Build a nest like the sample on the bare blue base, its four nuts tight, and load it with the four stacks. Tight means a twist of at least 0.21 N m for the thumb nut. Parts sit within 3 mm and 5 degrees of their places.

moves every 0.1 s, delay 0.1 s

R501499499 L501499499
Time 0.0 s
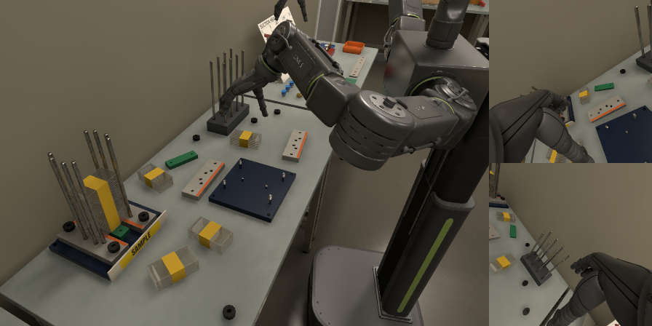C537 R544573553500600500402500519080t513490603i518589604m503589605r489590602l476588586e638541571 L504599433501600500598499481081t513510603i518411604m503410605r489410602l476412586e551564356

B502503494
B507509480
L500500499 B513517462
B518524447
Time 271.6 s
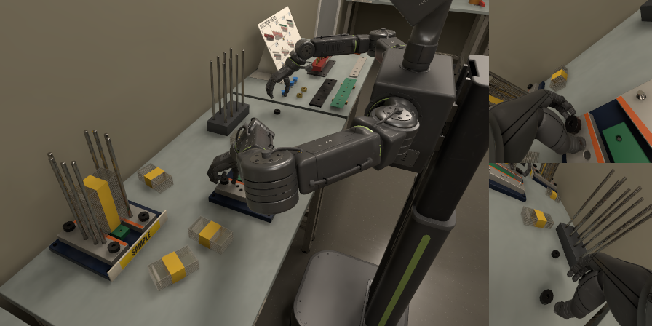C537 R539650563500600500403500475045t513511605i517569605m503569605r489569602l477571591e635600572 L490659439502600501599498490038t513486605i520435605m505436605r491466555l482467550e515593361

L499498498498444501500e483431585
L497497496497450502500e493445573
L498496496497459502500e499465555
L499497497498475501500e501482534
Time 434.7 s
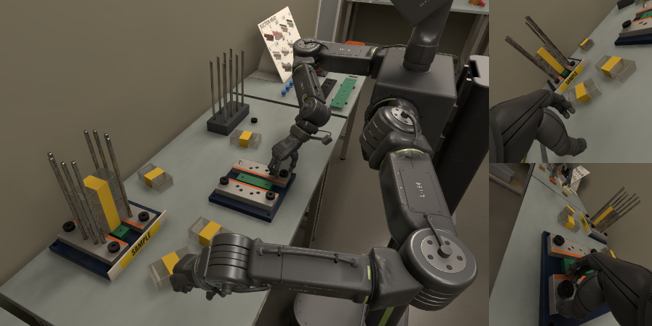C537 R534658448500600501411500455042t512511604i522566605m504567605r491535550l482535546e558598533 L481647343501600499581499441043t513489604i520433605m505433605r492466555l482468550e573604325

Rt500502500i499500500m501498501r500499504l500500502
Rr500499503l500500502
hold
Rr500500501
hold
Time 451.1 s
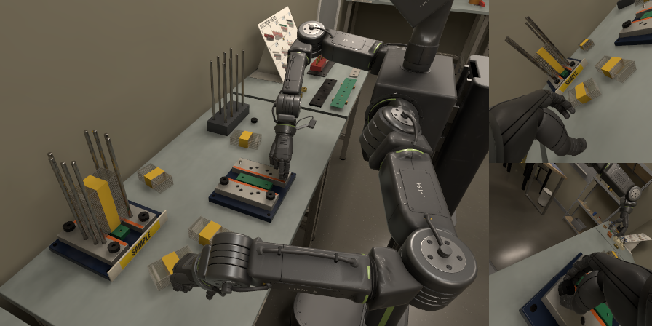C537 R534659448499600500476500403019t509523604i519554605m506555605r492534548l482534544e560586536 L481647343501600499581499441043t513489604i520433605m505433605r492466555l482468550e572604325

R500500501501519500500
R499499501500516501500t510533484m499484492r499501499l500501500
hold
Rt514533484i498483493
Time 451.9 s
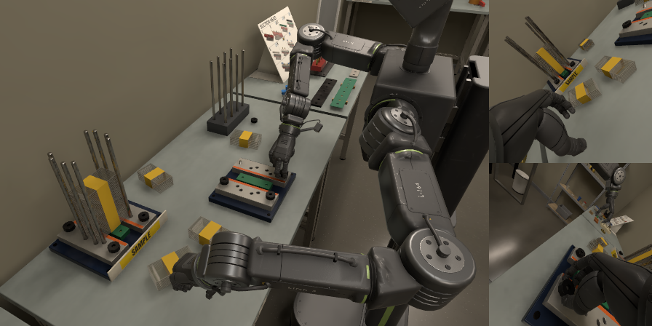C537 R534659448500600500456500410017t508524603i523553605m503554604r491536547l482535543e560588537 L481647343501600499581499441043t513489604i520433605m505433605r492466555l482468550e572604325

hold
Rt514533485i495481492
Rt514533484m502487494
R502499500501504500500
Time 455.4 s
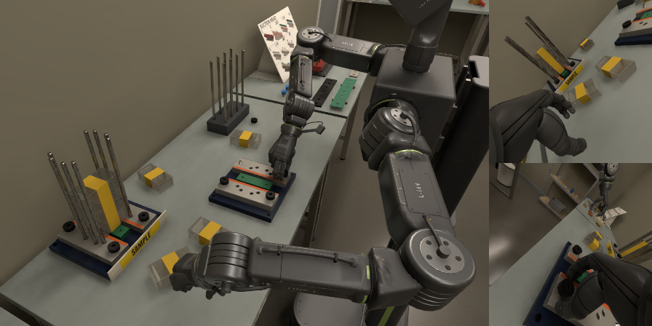C537 R534659448500600501447501415042t513512604i520566605m505567605r491533556l482533550e560591537 L481647343501600499581499441043t513489604i520433605m505433605r492466555l482468550e572604325

R501493500500501500500t501509500i499496500m500496500r500501499l500500499
R501486500499502500500t500503500i500499500m500499500r501500500l500501500
R501480501499503500500t500499500
R501477503499504500500l500500501
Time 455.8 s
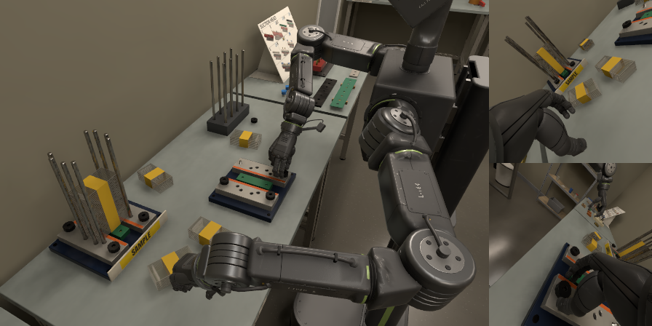C537 R534656448500600500445500416035t513517604i520564605m505565605r492534555l482533550e561589538 L481647343501600499581499441043t513489604i520433605m505433605r492466555l482468550e572604325

R500477507500505500500
R500482516500508500500r499500500
R501487526500511500500
R501493538500515500500e522495527
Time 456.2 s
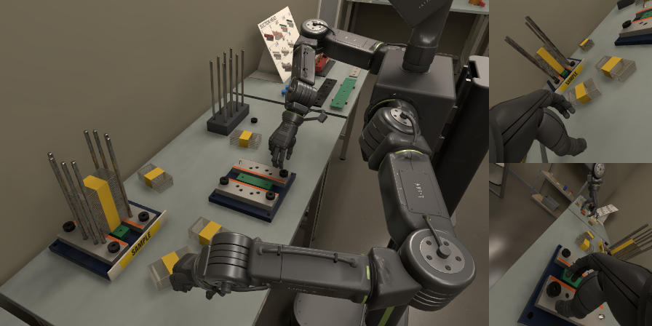C537 R533649451500600500440500420039t513513604i520565605m505565605r492533556l482533550e563585540 L481647343501600499581499441043t513489604i520433605m505433605r492466555l482468550e572604325

R500497545500517500500e526497530
R499499549500518500500e529499531
R499500550500518500500e531501530
R499500550500518500500
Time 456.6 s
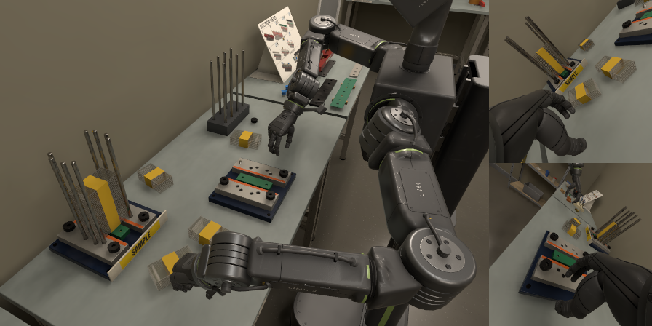C537 R533648466500600500425499434039t513513604i520565605m505565605r491533556l482533550e571584550 L481647343501600499581499441043t513489604i520433605m505433605r492466555l482468550e572604325

R499500550501518500500
R499500550501519500500
R500500550501519500500
R500500549500519500500
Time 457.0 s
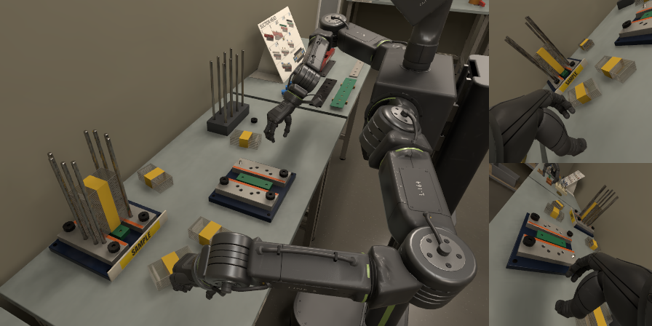C537 R532648483499600500412499452039t513513604i520565605m505565605r491533556l482533550e583585560 L481647343501600499581499441043t513489604i520433605m505433605r492466555l482468550e572603325

R499501550500518500500e534501517
R499501550500518500500
R498500550501518500500
R498500549501519500500
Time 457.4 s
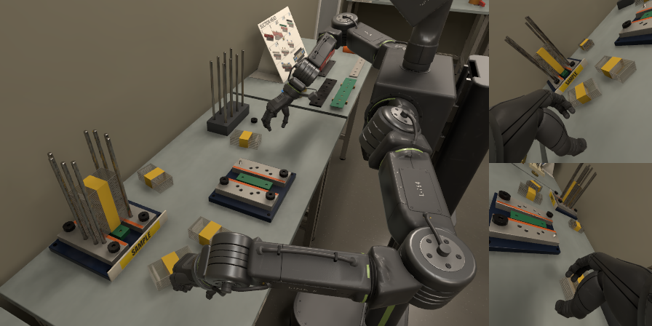C537 R531648501500600499404499472039t513513604i520565605m505565605r491533556l482533550e595586567 L481647343501600499581499441043t513489604i520433605m505433605r492466555l482468550e572604325

R497500549501518500500
R495504549500518500500
R493507548500517500500e518503505
R491510548501517500500
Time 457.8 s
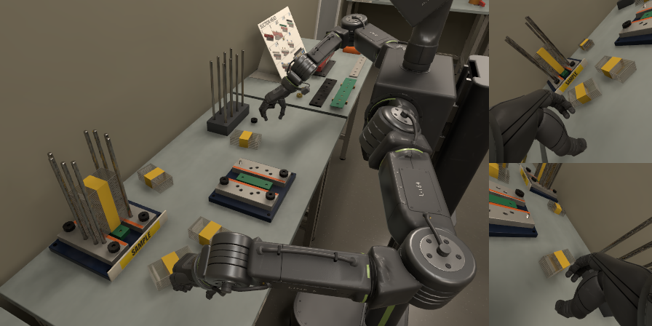C537 R529649518500600500400500494039t513513604i520565605m505565605r491533556l482533550e605588570 L481647343501600499581499441043t513489604i520433605m505433605r492466555l482468550e572604325

R489511547501516500500
R488512545501516500500
R487512542500515500500
R487512536500513500500
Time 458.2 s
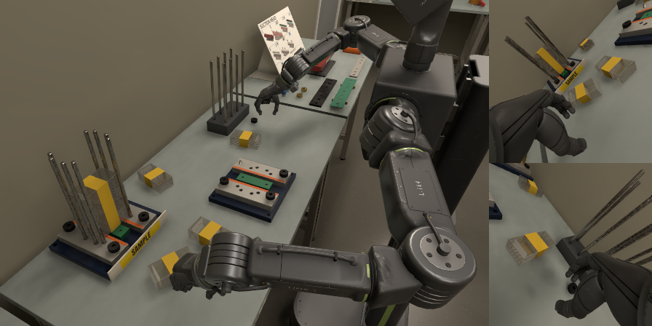C537 R525653533500600500401500513039t513513604i520565605m505565605r491533556l482533550e609589571 L481647343501600499581499441043t513489604i520433605m505433605r492466555l482468550e572603325

R487512529501510501500
R487512518
R487511510
R490508505
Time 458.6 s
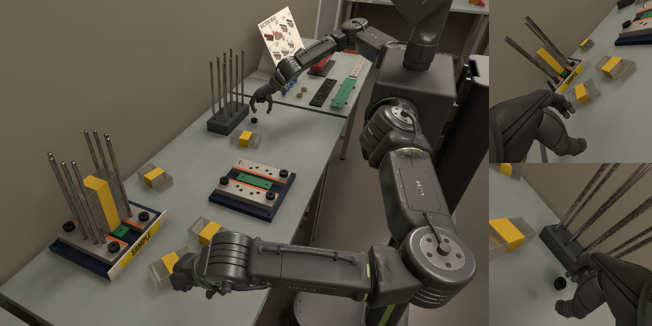C537 R520658543500600500403500524039t513513604i520565605m505565605r491533556l482533550e607592571 L481647343501600499581499441043t513489604i520433605m505433605r492466555l482468550e572603325

R494505503500500500500
R497502502
R500501501
hold
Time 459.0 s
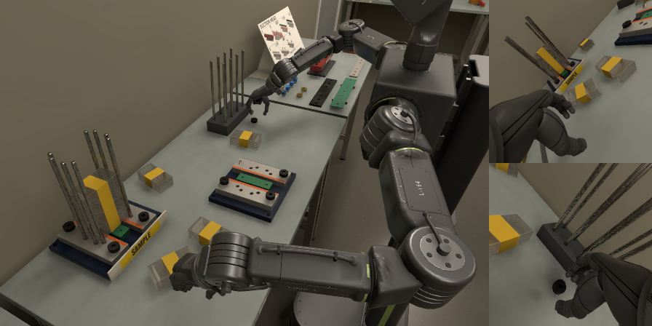C537 R518659544500600500403500524039t513513604i520565605m505565605r491533556l482533550e605593571 L481647343501600499581499441043t513489604i520433605m505433605r492466555l482468550e572603325

hold
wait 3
R501500501500497500500e499496500 Le498500500
R500500501500493501500
R499500501500488501500
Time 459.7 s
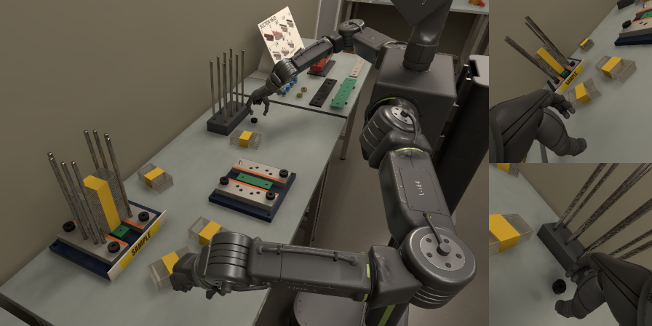C537 R518660544500600500403500522039t513513604i520565605m505565605r491533556l482533550e605592571 L481647343501600499581499441043t513489604i520433605m505433605r492466555l482468550e572603325

R499501501500484500500
R499502501500481500500
R498501502500480500500
R498501501500480500500
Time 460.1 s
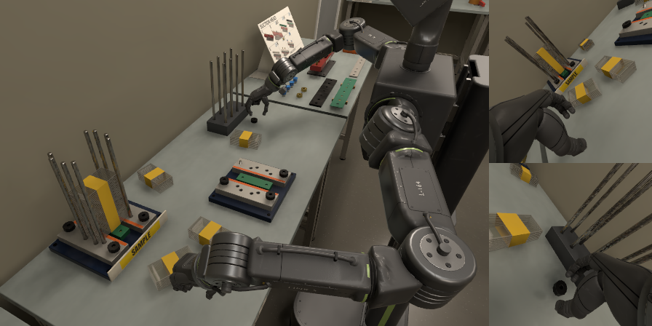C537 R517660544500600501400500503039t513513604i520565605m505565605r491533556l482533550e606591571 L481647343501600499581499441043t513489604i520433605m505433605r492466555l482468550e572603325

R498501502500480500500
R498502501500480500500
R498501501499480500500
R498502501499481500500
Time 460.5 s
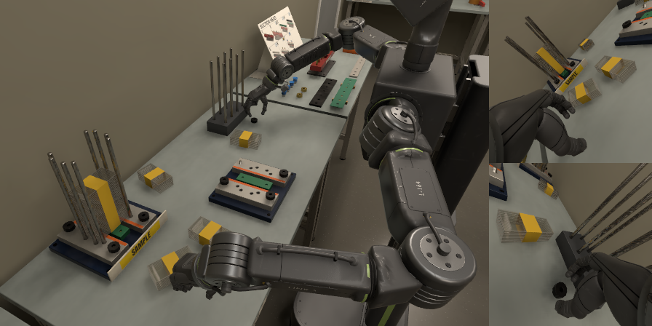C537 R516661544500600501402500479039t513513604i520565605m505565605r491533556l482533550e605591570 L481647343501600499581499441043t513489604i520433605m505433605r492466555l482468550e572603325

R498503501499483501500
R498507501500487501500e494505498
R499510501
R499513501500496500500
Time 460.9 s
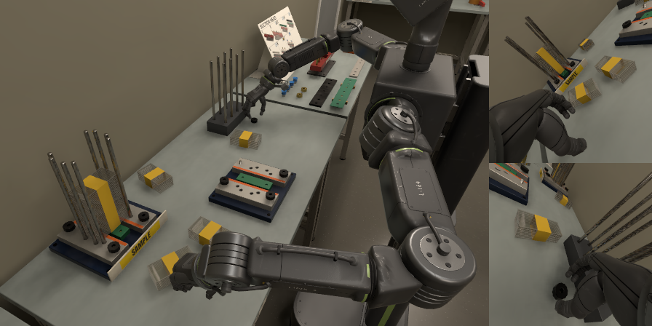C537 R515663544500600500408500461039t513513604i520565605m505565605r491533556l482533550e604592570 L481647343501600499581499441043t513489604i520433605m505433605r492466555l482468550e572603325

R500514502
R500513501
R500510501
hold
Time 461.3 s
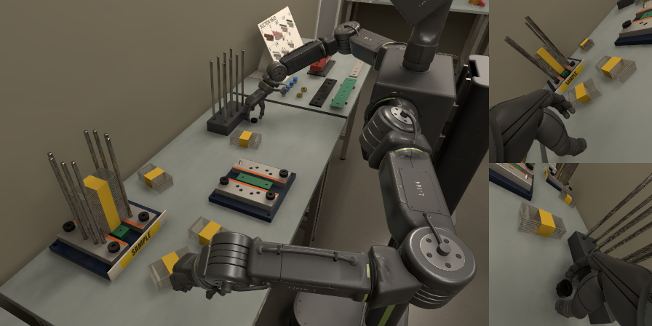C537 R514667545500600500409500459039t513513604i520565605m505565605r491533556l482533550e602595570 L481647343501600499581499441043t513489604i520433605m505433605r492466555l482468550e572603325

hold
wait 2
Rt500505500i500495500m500495500
hold
Ri500495500
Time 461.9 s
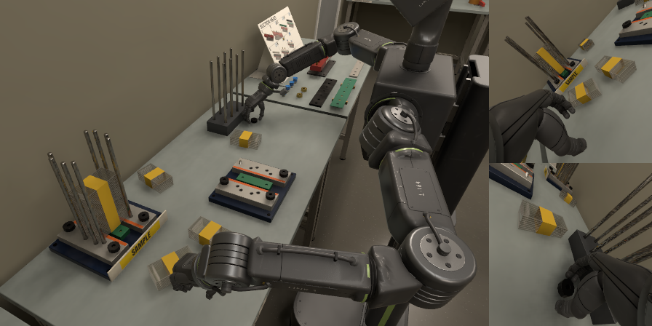C537 R514668545500600500409500459038t513514604i520564605m505565605r491533556l482533550e601595569 L481647343501600499581499441043t513489604i520433605m505433605r492466555l482468550e572603325

Rt500504500i500495500m500496500
Ri500496500m500496500
Rt500503500i500496500m500496500
Rt500503500i500495500m500496500
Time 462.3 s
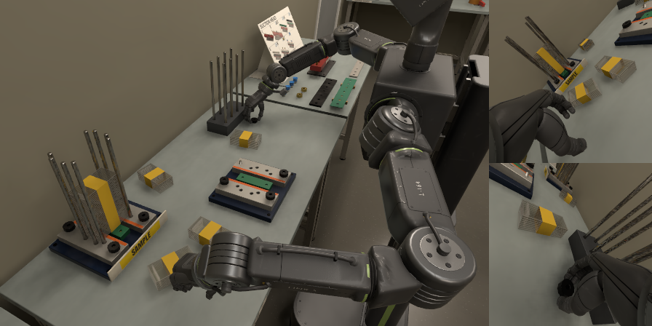C537 R514668545500600500409500459026t513519604i520558605m505559605r491533556l482533550e601595569 L481647343501600499581499441043t513489604i520433605m505433605r492466555l482468550e572603325

Rt500499500i499500500m500496500
Rm500495500
Rt500503500i499498500m500499500
Rt501511498i500494499m500498499r500501498l500500498
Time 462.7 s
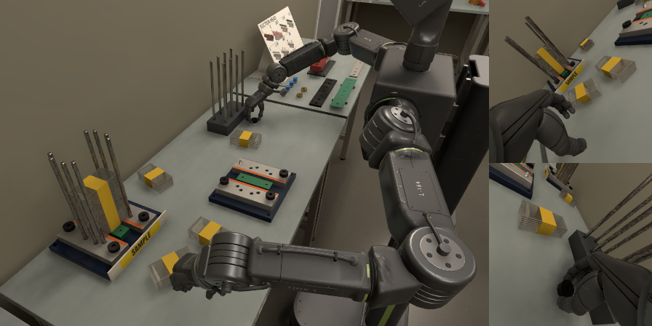C537 R514668545500600500409500459024t513518604i520556605m505555605r491533556l482533550e601595569 L481647343501600499581499441043t513489604i520433605m505433605r492466555l482468550e572603325

Rt501513497r500500497l501500498
Rt500510498l501500498
Rt501510498i499494498m500496498r500500498l501500498
Rt501512498i499492498m500494498r500500498
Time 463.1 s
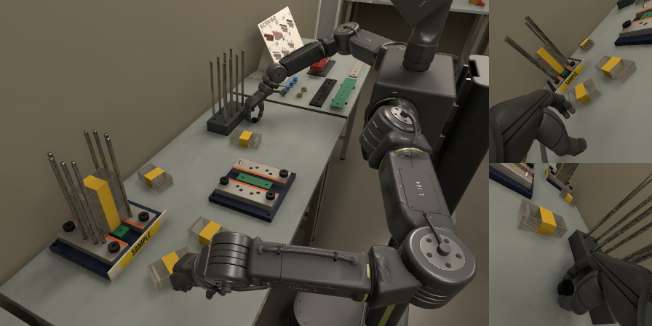C537 R514668545500600500409500459021t513521604i520556606m505555605r491534553l483533549e601595569 L481647343501600499581499441043t513489604i520433605m505433605r492466555l482468550e572603325

Rt502513497i498491498m500493498r500500498l500500498
Rt502514497r500500498l500500498
Rt502514496r500500498
R502498500
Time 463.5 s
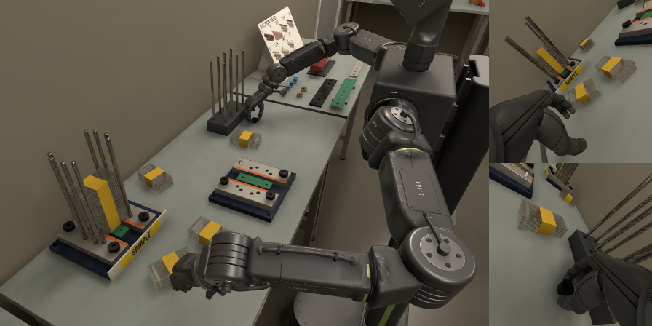C537 R514668545500600500409500459021t513521605i520555606m506554605r491533551l482533546e601595569 L481647343501600499581499441043t513489604i520433605m505433605r492466555l482468550e572603325

R502496500r500501498l500501498
R502492500
R503488500
R504483498
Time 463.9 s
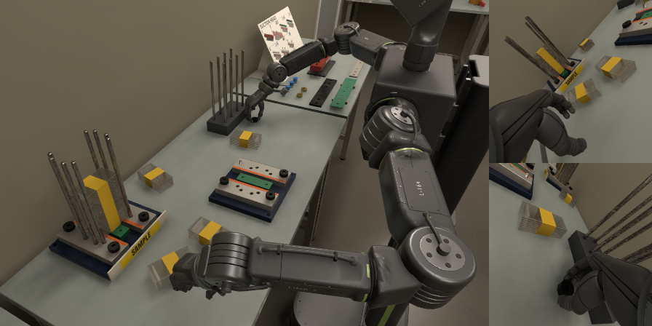C537 R514667545500600500409500459021t513521604i520555606m506554605r492534549l482534544e602595570 L481647343501600499581499441043t513489604i520433605m505433605r492466555l482468550e572603325

R507479496500499500500r500501499l500501499
R511476492500496500500
R517472486500493500500
R520470480500490500500t502515496i499491497r500501499e514487503
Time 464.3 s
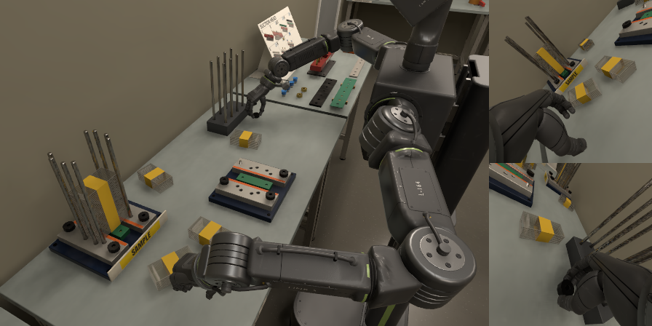C537 R516661544500600500409500458021t513521604i520555606m506554605r492535548l482535543e605592570 L481647343501600499581499441043t513489604i520433605m505433605r492466555l482468550e572603325

R520471475500488500500t502517495i499490497m499493497
R514476469500485500500t502519495i499489497m499492497
R505484464500482500500
R496491459500479500500
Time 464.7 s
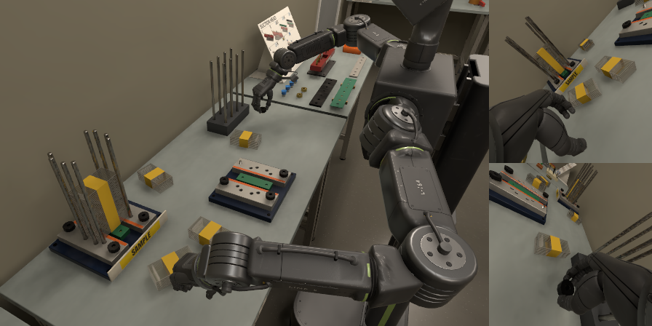C537 R522651536499600501416500446020t513521604i520555606m505554605r492536547l482535543e609588571 L481647343501600499581499441043t513489604i520433605m505433605r492466555l482468550e572603325

R491496456499478499500
R488498455499477499500e463501488
R488498454499478500500
R488499455500478500500
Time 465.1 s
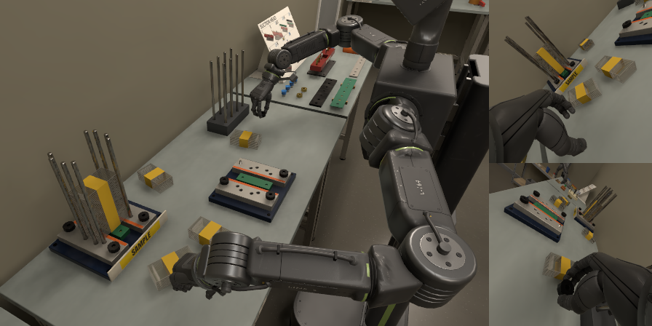C537 R519649521500600500432500427020t513522605i521555606m505554605r492536547l482535543e600588569 L481647343501600499581499441043t513489604i520433605m505433605r492466555l482468550e572603325

R489499455499478500500
R489499456499477501500
R489498455499478501500e463507478
R490498455500478501500e463504475
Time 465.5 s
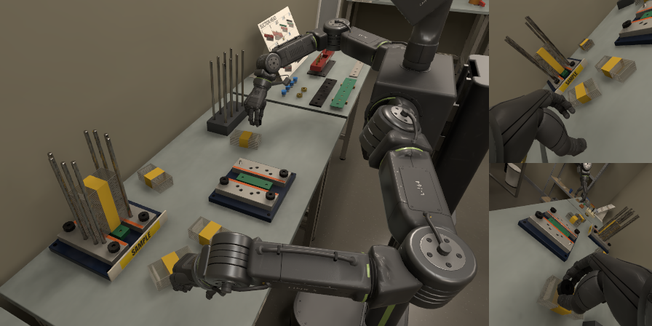C537 R515649505500600500454500411020t513522605i521555606m505554605r492536547l482535543e587590563 L481647343501600499581499441043t513489604i520433605m505433605r492466555l482468550e572603325

R490498455500478500500e462505472
R490498456500478500500e464507470 Le499502500
R490496456499478500500e464507467
R490498457500478501500e466508465
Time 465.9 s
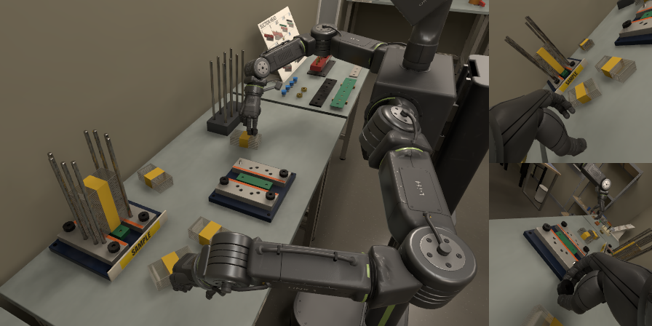C537 R511648490500600500479500402020t513522605i521555606m505554605r492536547l482535543e574592553 L481647343501600499581499441043t513489604i520433605m505433605r492466555l482468550e572603325

R490498459500478501500e467507462
R490501464500480501500i497488496m500493497e471507463
R491503471499482500500
R492506478499485500500
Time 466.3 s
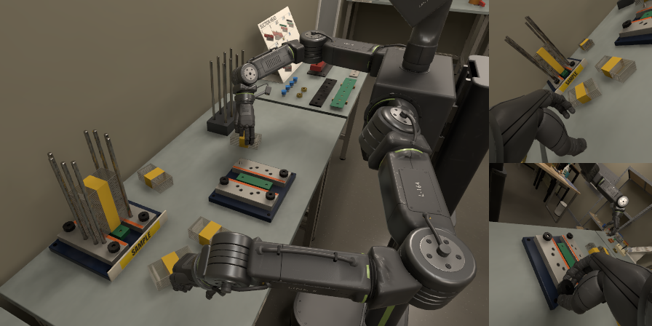C537 R507648475500600500505500400020t513522605i520555606m505554605r492536547l482535543e563594541 L481647343501600499581499441043t513489604i520433605m505433605r492466555l482468550e572604325

R493509484500486500500
R494510488500487501500
R494509489500488501500
R494509490500488501500
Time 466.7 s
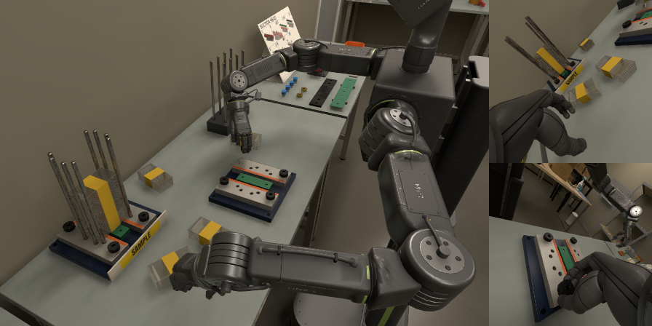C537 R504651468501600500523500403020t513521605i519555606m505554605r492536547l482535543e557598531 L481647343501600499581499441043t513489604i520433605m505433605r492466555l482468550e573604325

R494508491500488501500
R496508492500490500500
R498506494500493500500e493500481
R500503496500495501500
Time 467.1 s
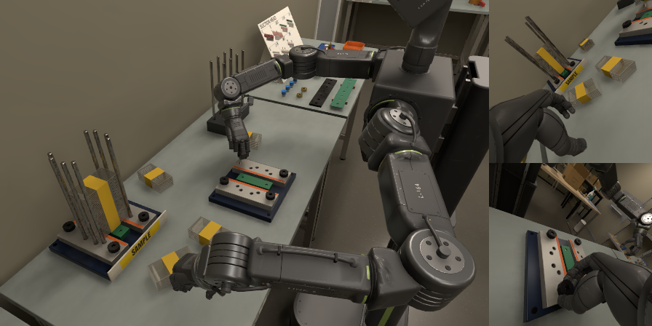C537 R501654465500600499537499407020t513521605i519555606m505554605r492536547l482535543e553601523 L481647343501600499581499441043t513489604i520433605m505433605r492466555l482468550e573604325

hold
hold
hold
hold
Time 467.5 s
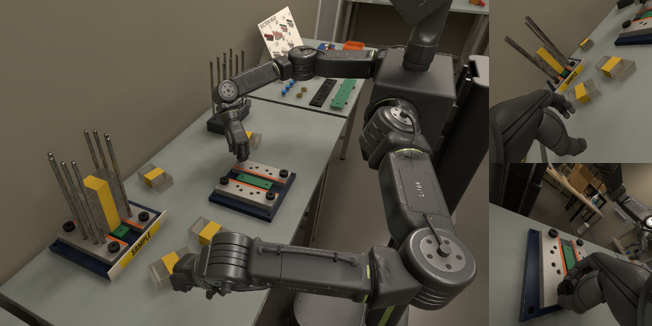C537 R501655464500600499541500409020t513521605i519555606m505554605r492536547l482535543e553600520 L481647343501600499581499441043t513489604i520433605m505433605r492466555l482468550e573603325

hold
R501499500
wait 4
R501499500
Rt501518494
R500500499
hold
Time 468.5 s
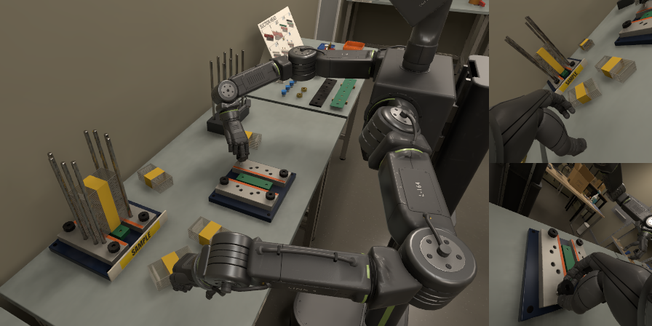C537 R501655464500600499541500409020t513521604i519555606m505554605r492536547l482535543e552600520 L481647343501600499581499441043t513489604i520433605m505433605r492466555l482468550e573603325

hold
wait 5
R502500500
R502501500
R502503501
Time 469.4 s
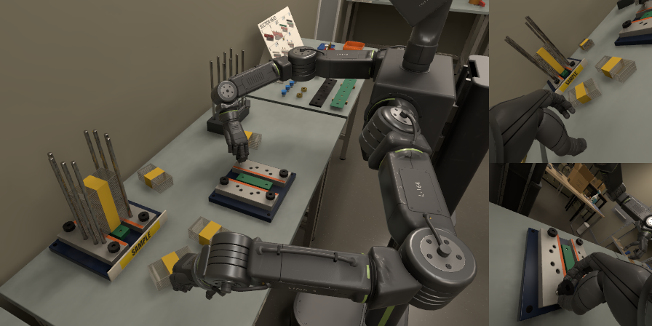C537 R500655463500600499541500409020t513521604i519555606m505554605r492536547l482535543e552601519 L481647343501600499581499441043t513489604i520433605m505433605r492466555l482468550e573603325

R502503501
R502503501
R502503500
R502503500
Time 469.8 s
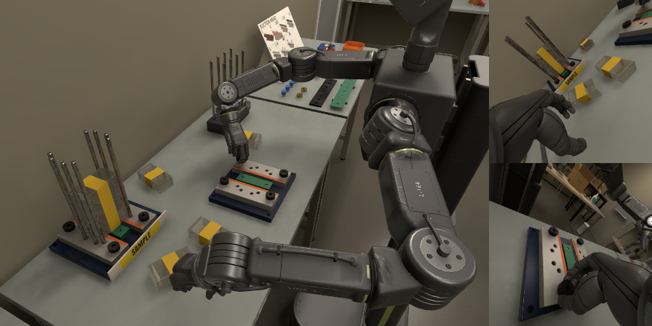C537 R501656463500600499541500409020t513521604i519555606m505554605r492536547l482535543e552601520 L481647343501600499581499441043t513489604i520433605m505433605r492466555l482468550e573603325

R502502500
hold
hold
hold
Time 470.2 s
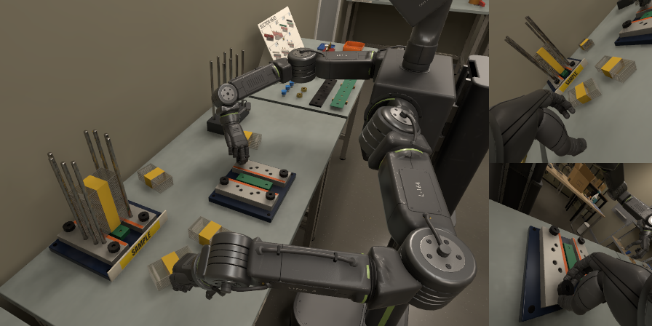C537 R501657463500600499541500409020t513521604i519554606m505554605r492536547l482535543e552602519 L481647343501600499581499441043t513489604i520433605m505433605r492466555l482468550e573603325

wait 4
R501499501501508500500
R501499501501516500500
R501499501500522500500e507495520
R501499501500524500500e508494521
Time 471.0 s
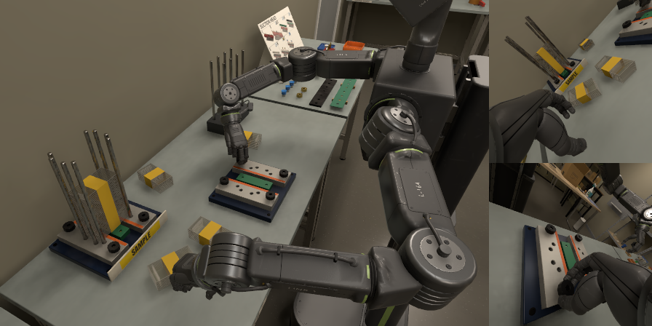C537 R501657463500600500530500405020t512521604i519554606m505554605r492536547l482535543e553602521 L481647343501600499581499441043t513489604i520433605m505433605r492466555l482468550e573603325

R501499501499524500500e508492520
R501499501500524500500
R501499500500524500500
R501499500500524501500
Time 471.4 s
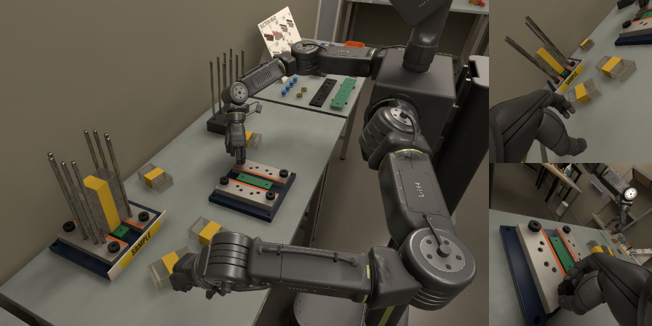C537 R501657463500600500502500400020t512521604i519554606m505554605r492536547l482535543e556599529 L481647343501600499581499441043t513489604i520433605m505433605r492466555l482468550e572604325

R500499500499524501500
R500499500499524501500
R500499501499524500500e503478505
R500499501500524500500e502473502
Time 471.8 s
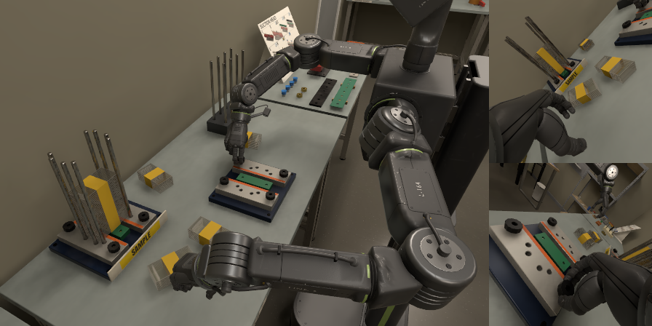C537 R500657463500600500473500404020t512521604i519554606m505554605r492536547l482535543e558595533 L481647343501600499581499441043t513489604i520433605m505433605r492466555l482468550e572604325

R500499501500524500500m500494498e500470497
R500499501500524500500e500471495
R501499501500524500500e500475494
R501499501500524500500e500480494
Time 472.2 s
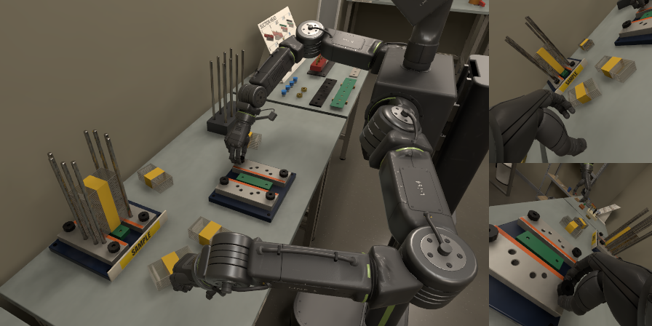C537 R500657463500600500447500415020t512521604i520554606m505554605r492536547l482535543e559585534 L481647343501600499581499441043t513489604i520433605m505433605r492466555l482468550e572603325

R501499501500524500500e500487495
R501500501500524500500e500498499
R501499501500524500500e500507502
R501499501500524500500e499510502
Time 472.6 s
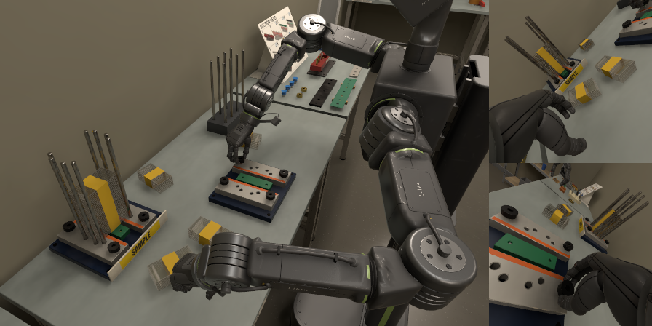C537 R500657464500600500425500433020t512521604i519554606m505554605r492536547l482535543e559580532 L481647343501600499581499441043t513489604i520433605m505433605r492466555l482468550e572603325

R500499501500524501500e498508499
R500499501500524501500
R501499501500525501500
R501499501500525500500
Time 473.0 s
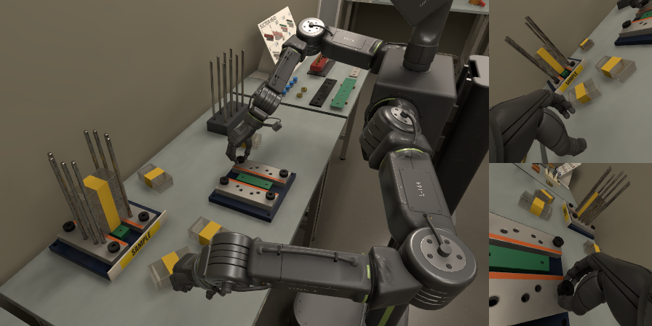C537 R500657464500600500410500457020t512521604i520554606m505554605r492536547l482535543e558583533 L481647343501600499581499441043t513489604i520433605m505433605r492466555l482468550e572603325

R501499501500524500500
R501499501500524500500
R501499501500524500500e493501486
R501499501500524500500
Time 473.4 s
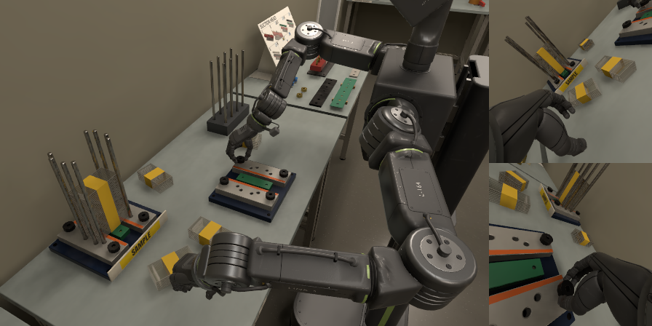C537 R500657464500600500401500489020t512521604i520554606m505554605r492536547l482535543e556585530 L481647343501600499581499441043t513489604i520433605m505433605r492466555l482468550e572603325

R501499501500524500500
R501499501500524500500
R501499501501524500500t503518495
R501499501501524500500
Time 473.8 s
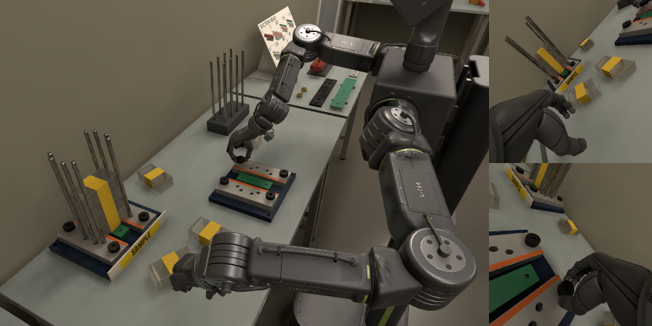C537 R500657464500600500401500514020t512521604i519554606m505554605r492536547l482535543e555586526 L481647343501600499581499441043t513489604i520433605m505433605r492466555l482468550e572603325

R501499501500524500500
R501499501500524500500e494511485
R501499501500523500500e494504482
R501499501500523500500e493491475
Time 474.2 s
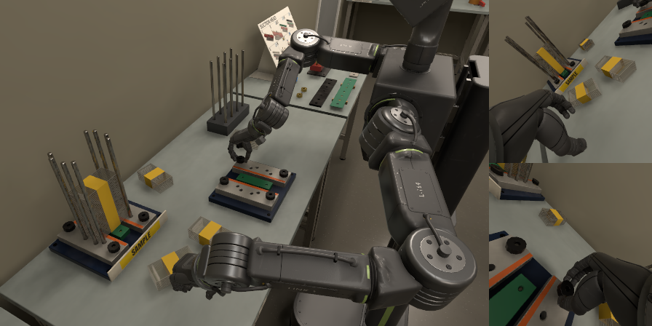C537 R500657464500600500409500542020t512520604i519554605m505553605r492536547l482535543e553588521 L481647343501600499581499441043t513489604i520433605m505433605r492466555l482468550e572603325

R501499501501524500500e494479469
R502499501501524500500e495476466
R502499501501524500500e497478466
R502499500500523501500e498482468
